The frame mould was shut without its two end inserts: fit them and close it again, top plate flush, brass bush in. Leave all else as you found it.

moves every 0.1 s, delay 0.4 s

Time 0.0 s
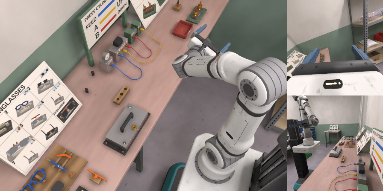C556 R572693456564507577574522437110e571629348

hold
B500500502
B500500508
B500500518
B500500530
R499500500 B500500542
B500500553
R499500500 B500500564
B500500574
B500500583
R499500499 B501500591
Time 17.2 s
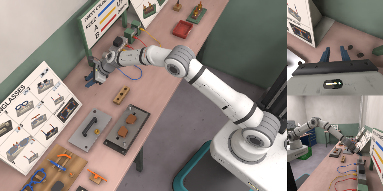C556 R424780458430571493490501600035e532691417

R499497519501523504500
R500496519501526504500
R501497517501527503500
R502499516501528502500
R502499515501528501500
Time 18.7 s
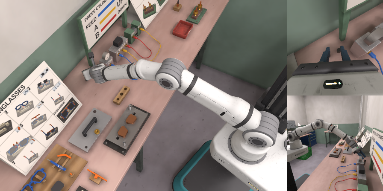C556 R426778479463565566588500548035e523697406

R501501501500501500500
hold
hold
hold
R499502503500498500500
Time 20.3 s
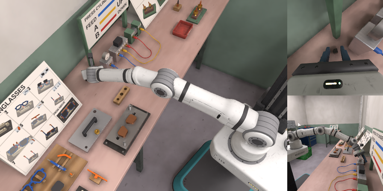C556 R427788484476571567594500534035e519713408

hold
hold
hold
hold
hold
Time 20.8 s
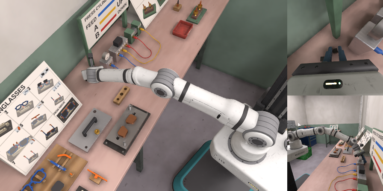C556 R427788484476571567594500534015e519713408

R500493500
R500485500
R502471498
R505461494500501500500
R514457484498504499500
R523462474497509499500
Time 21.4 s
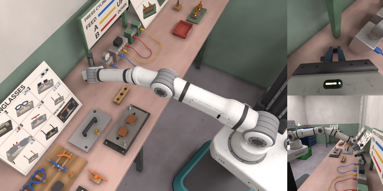C556 R426786484476571567594500534015e520711408

R531474465495513499500
R536488459494516498500
R539496457494517498500
R539500455495517499500
R540500455497518499500
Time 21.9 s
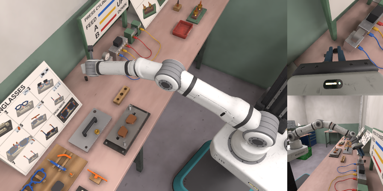C556 R434767476482573566597501526015e525688402

R539501456498518499500
R539501456499517499500
R539500456500517499500
R539499456502516499500
R539500456503515498500
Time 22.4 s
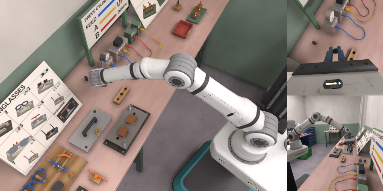C556 R452765456500578563600501498015e530675393

R538504456504514498500
R536509459505513497500
R528519468505511497500
R519527479504509497500
R510525490502506498500
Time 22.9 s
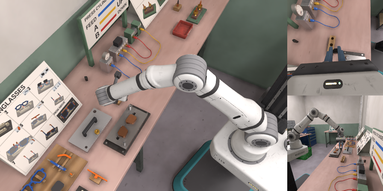C556 R473765432519577561595500470015e535664381

R504516497
R501508499
R500504500
hold
R500500500
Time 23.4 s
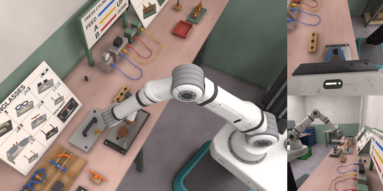C556 R486775418533571562588500453015e532667374

hold
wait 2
R500501500
R500503501501501500500
R500505502
R499505501
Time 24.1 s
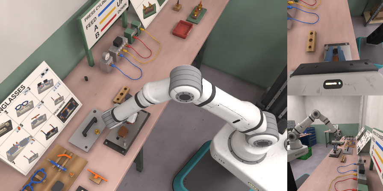C556 R486777418533571562588500453015e531668375

R500505501
R500506500
R500506500
R500505500
R500505500
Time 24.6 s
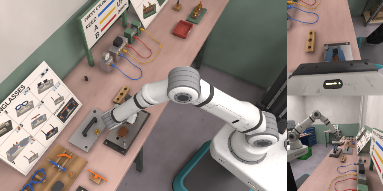C556 R486779418534570562588500452015e529670375

R500505500
R500505500
R500505500
R500506500
R500506500
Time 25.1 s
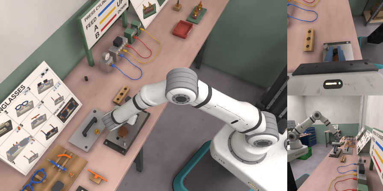C556 R486783418534570562588500452015e528672375

R500506500
R500506500
R500500500500500500500
hold
hold
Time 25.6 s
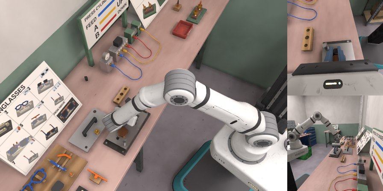C556 R486785418534570563588500452015e527673375

hold
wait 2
R500500500500500500510
R500500500499500500506
hold
hold
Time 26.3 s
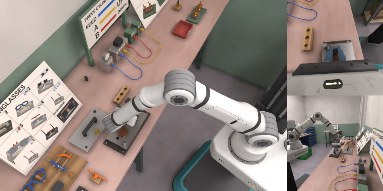C556 R486785418534570563588500452015e527673375

hold
hold
hold
R500489500
R500477500
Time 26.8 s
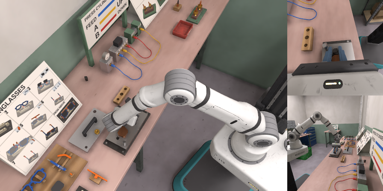C556 R486785418534571562588500452021e527673375

R499464501499497501500
R498455503498493501513
R495450507497490502500
R492450512496488502500
R486454521495487501500
R480462529496486501500
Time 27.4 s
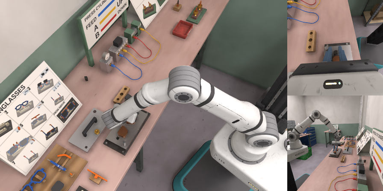C556 R485776419532571562589500454021e531667375

R474477538497487501500
R470490543498489501500
R465498544499489500500
R461500541500489500500
R458500537502488501500
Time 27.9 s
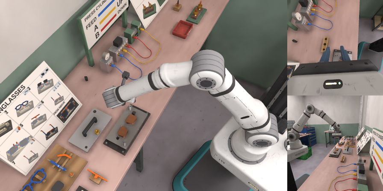C556 R478750429515577562597500477034e545653379

R455500535503487501500
R452500532503486501500
R450501530504485501500
R448502528505485501500
R449505526506485502500
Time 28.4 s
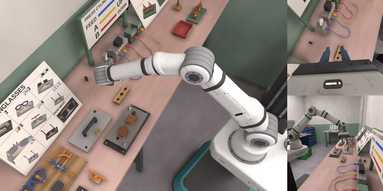C556 R458748451501577564600500498034e536665389

R454518523506486502500
R461531520504489502500
R471543514502493501500
R481550509501496501500
R489550504500499501500
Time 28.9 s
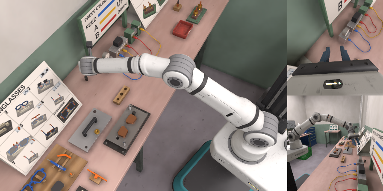C556 R432750466483572568597500524034e525685397

R495544502
R498531500
R500518499499500500500
R500508499
R500504500
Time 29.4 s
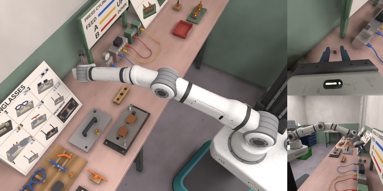C556 R421771472477570568595500533034e518704401

hold
R500500500
hold
hold
R499504502500501500500
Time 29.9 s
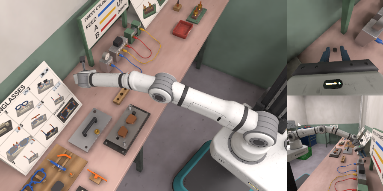C556 R420780472477571567595500532034e517711401

R498508505
R497513507
R496515507
R498515504
R499511502
R500504501
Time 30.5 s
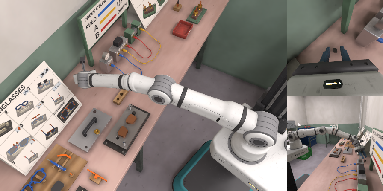C556 R420783474478571567595500532034e516715402

R500502500
hold
R500500500500500500473
hold
hold
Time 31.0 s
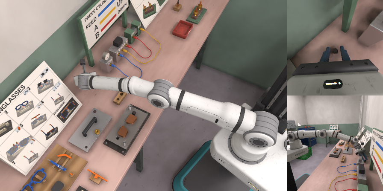C556 R419788475478571567595500531034e516724403

hold
hold
hold
hold
hold
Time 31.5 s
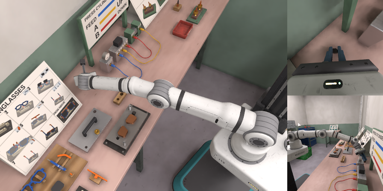C556 R419788475478571567595500531016e516724403

R500494500
R500486499
R503475493500498500500
R508469486500495500500
R513472477500491500500
R516482469500486500500
R517490464499482500500
R520494458498477499500
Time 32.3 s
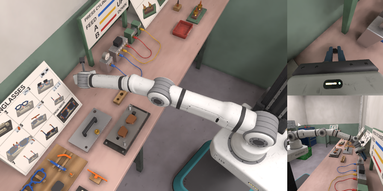C556 R419783474477571567595500533015e516717402

R521498456497473498500
R521500456497471497500
R520501458498471497500
R518501460498471497500
R518501462498471497500
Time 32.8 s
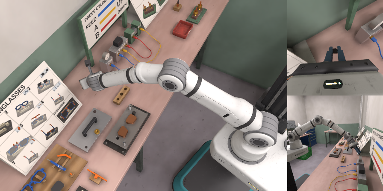C556 R427773457459571557581500558015e526683396

R517500463499471498500
R517500464499470499500
R517501465499470499500
R517501466500470499500
R517500466500470500500
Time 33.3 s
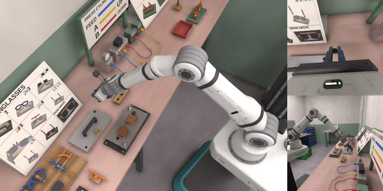C556 R437773435440575527540500592015e537666394

R517499467500471501500
R516500468499471502500
R516500467499470502500
R517499466499470502500
R519499465499470502500
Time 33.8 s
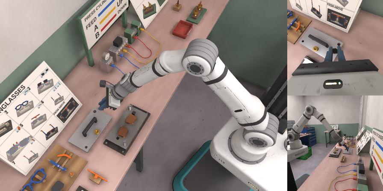C556 R447773415436576491486500599015e543660395

R522500461498471502500
R522503461498472502500
R519507466498475502500
R514511475498480502500
R506512488499489501500
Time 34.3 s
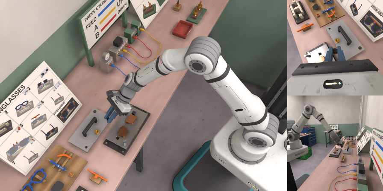C556 R457772397448574458437500578015e545659396

R501510497
R500507501
R500504501
hold
hold
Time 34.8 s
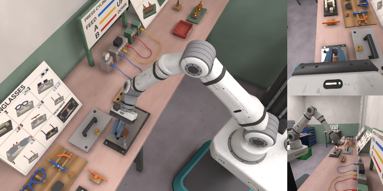C556 R466776381466571438412500548015e541662395

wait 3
R500500500
R500503501499500500500
R501505502
R501505502
R501505501
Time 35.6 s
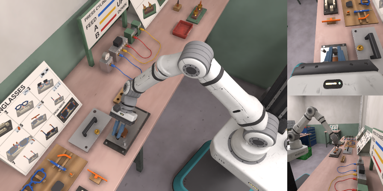C556 R466778381466571438412500548015e540663395

R500505500
R500506500
R500506500500499500500
R500505500
R500506500
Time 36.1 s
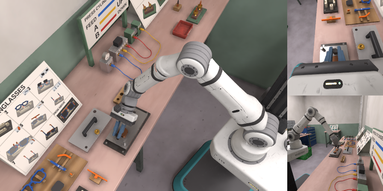C556 R467780382466570438412500548015e539665396

R500506500
R500505500
R500505500
R500506500
R500506500
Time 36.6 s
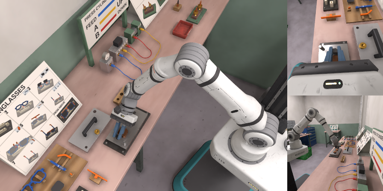C556 R467784382467571437412500547015e537667397

R499506500
R499500500500500500500
hold
hold
hold
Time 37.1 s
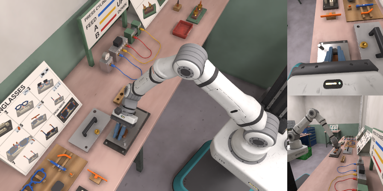C556 R467785382467570437412500547015e536668398

hold
hold
R500501500500501500510
R500501500500501500506
hold
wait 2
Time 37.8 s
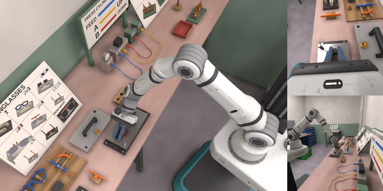C556 R467785382466570437412500547015e536668397

hold
R499489500
R498477501501501500500
R496468502503508498500
R493468504506517496540
R490474505507523494540
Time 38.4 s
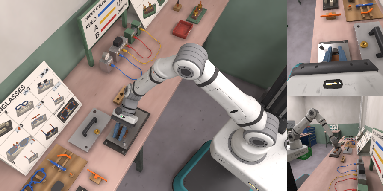C556 R467785382466570437412500547021e537667397

R488482506507525494540
R486488507505527494540
R485491507503528495540
R484493508502528497540
R482495509501528498540
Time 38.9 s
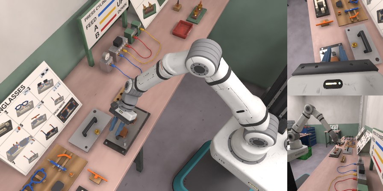C556 R464771384458576451424500565030e546656391

R480497508500528500540
R477498509500528502535
R476500510500528504500
R475502510501528505500
R476504510501528506500
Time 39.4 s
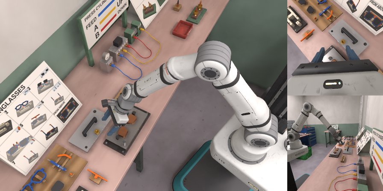C556 R455767388447582480466501594075e549651383

R478507509502527507500
R481510508503524508500
R485513506503520508500
R491513504502513505500
R496511502501506502500
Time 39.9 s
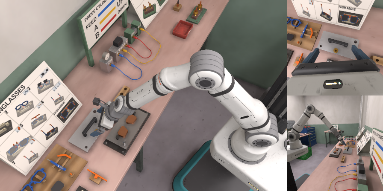C556 R443767393438578511518500598110e543655376

R499507501
R500504500
R500501500500500500500
R500500500
hold
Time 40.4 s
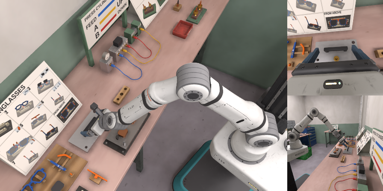C556 R436774396437571533547501588110e535662372

hold
R499503500
R497507502501501499500
R494513504
R491518504
R490520505
R491519505
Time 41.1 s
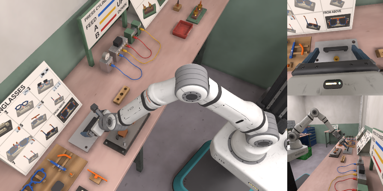C556 R436775396437571533547501588110e534664372

R493514504
R495509503
hold
hold
R500499500
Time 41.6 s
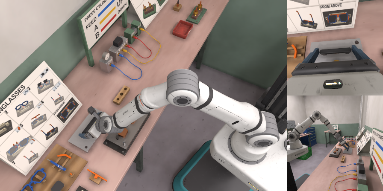C556 R431785398438571534548499588110e527673373

R500500500500500500477
hold
hold
hold
hold
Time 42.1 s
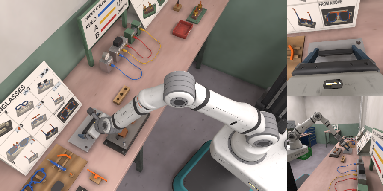C556 R430787399438571534548499588110e526674373

hold
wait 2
R500494500
R500486500
R502473500
R507464500
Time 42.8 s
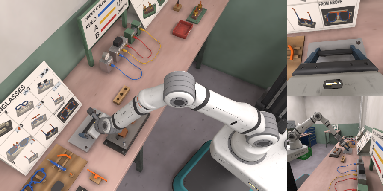C556 R430787399438571534548499588100e526674373

R518459500
R527460501
R537469502
R543481502
R547489502
